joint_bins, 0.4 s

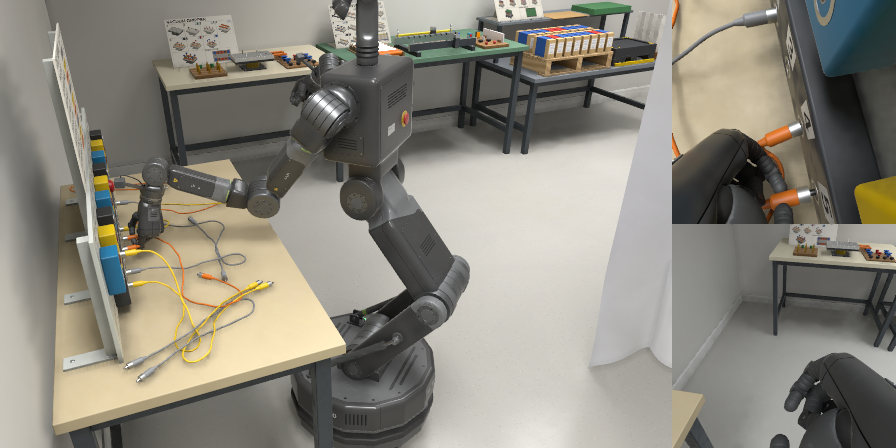R joints 22 63 -16 138 34 -90 106, 426 -306 236, 43 36 -83, 64 -77 0, 12, tips 17 28 106, 17 66 108, 6 44 74, -10 40 66, -21 39 60. L joints 34 1 32 84 -24 -95 126, 519 458 48, 72 3 -70, 64 -42 64, 1, tips 15 -35 106, 18 -58 109, 7 -45 63, -10 -43 55, -22 -42 51. Torso joints 330. Base. Camera -662 1483 880, 40 -78 -48, -89 -45 -2

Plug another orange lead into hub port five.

129 127 127 128 128 127 128 33 128 128 128 128 128 128 128 128 128 128 128 128 128 128 128 129 129 128 125 128 129 128 0 128 128 128 128 128 128 128 128 128 128 128 128 128 128 128 128 128 128 128
